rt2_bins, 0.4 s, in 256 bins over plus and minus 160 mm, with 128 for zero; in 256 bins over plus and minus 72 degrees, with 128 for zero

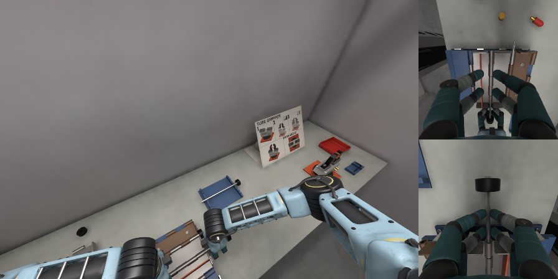R 305 -63 61, 0 -1 -100, -94 -34 0, 3, tips 19 -9 130, 19 10 131, -19 10 131, -19 -9 131. L 229 117 166, 1 0 -100, 94 34 1, 14, tips 19 15 131, 19 -15 131, -19 -15 131, -19 14 131. Base. Camera 137 -13 770, 74 -12 -66, -16 -99 0

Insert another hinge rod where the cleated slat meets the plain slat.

0 129 125 141 128 128 128 213 128 118 129 128 139 130 128 139 130 128 116 130 128 128 128 128 128 128 223 128 128 128 128 128 128 128 128 128 128 128 128 128 128 128
